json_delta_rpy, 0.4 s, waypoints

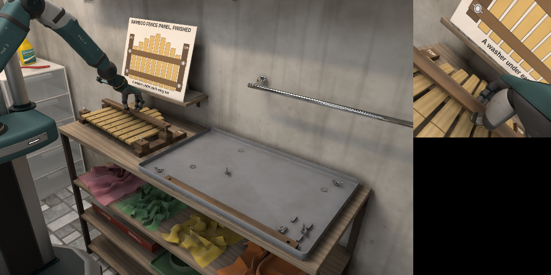R 51 578 89, -3 -1 -100, 6 100 -1, 25, tips 16 25 124, 22 64 125, 5 65 125. Base. Camera 1181 -245 650, -57 68 -46, 76 65 0

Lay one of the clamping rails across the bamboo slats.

{"arm": {"position": {"x": 0.0, "y": 3.0, "z": -0.4}, "rotation": {"roll": 0.0, "pitch": 0.0, "yaw": 0.1}, "grip": 0.10, "thumb": {"thumb_x": 1.6, "thumb_y": 20.5, "thumb_z": -5.8}, "index": {"index_x": -1.1, "index_y": -14.1, "index_z": -4.8}, "middle": {"middle_x": -0.7, "middle_y": -7.0, "middle_z": -2.4}}, "base": {"forward": -0.1, "left": 0.0, "turn_left": 0.0}}
